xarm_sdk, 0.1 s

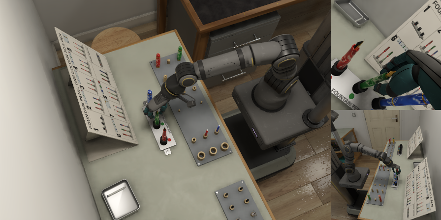R 562 -28 964, 0 0 -100, 100 1 0, 19, tips 13 23 105, 17 55 105, 3 55 105. Base. Camera 776 476 2148, -19 -39 -90, -92 38 3
arm.set_servo_cartesian([562.0, -27.9, 964.0, -179.9, 0.0, 90.3])
arm.set_gripper_position(206)
arm.move_thumb(12.6, 23.2, 104.8)
arm.move_index(17.3, 55.5, 104.9)
arm.move_middle(3.4, 55.1, 105.1)
base.move(0.0, 0.0, 0.0)

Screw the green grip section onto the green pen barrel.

arm.set_servo_cartesian([561.2, -23.7, 964.2, -179.9, -0.1, 90.3])
arm.set_gripper_position(225)
arm.move_thumb(12.7, 22.7, 104.4)
arm.move_index(17.3, 56.0, 104.9)
arm.move_middle(3.5, 55.6, 105.1)
base.move(0.1, 0.0, 0.0)
